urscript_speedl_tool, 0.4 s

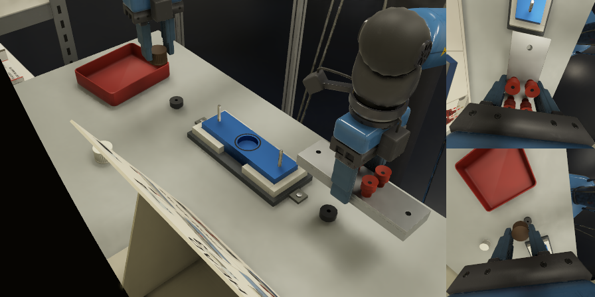R -118 480 809, 1 100 -1, 86 0 50, 34. L 193 501 488, 0 100 0, 76 0 65, 56. Base. Camera 608, 1 67 74, 100 -1 0

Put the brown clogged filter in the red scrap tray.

speedl(in_tool([0.123, -0.037, 0.024, 0.00, 0.00, 0.00]), a=5) # right
rq_move(173) # right
speedl(in_tool([0.000, 0.000, 0.000, 0.00, 0.00, 0.00]), a=5) # left
rq_move(131) # left
set_base([0.000, 0.000, 0.000])
